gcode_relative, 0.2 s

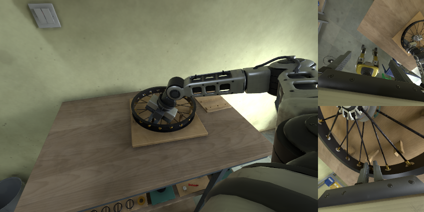R 452 -298 76, 37 25 -90, -77 -45 -44, 13. L 400 48 510, 0 0 -100, 0 -100 0, 110. Base. Head -39 39. Camera 106 -55 508, 60 -49 -63, -63 -77 0

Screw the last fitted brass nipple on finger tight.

T1 G91 G1 X2.6 Y0.9 Z-1.2 A-9.0 B17.2 C-4.5 S19.4
